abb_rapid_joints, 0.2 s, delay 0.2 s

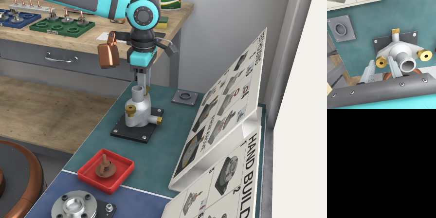R joints -32 6 99 0 74 -164, 618 344 98, 0 0 -100, 27 -96 0, 36. Camera 1038 -321 569, -39 72 -57, 87 49 3
MoveAbsJ [-31.7,6.4,99.0,-0.1,74.5,-164.0], vmax, fine, tool0;
g_MoveTo 35.9;

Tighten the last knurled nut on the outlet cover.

MoveAbsJ [-31.7,6.4,99.0,0.0,74.6,-153.4], vmax, fine, tool0;
g_MoveTo 0.0;
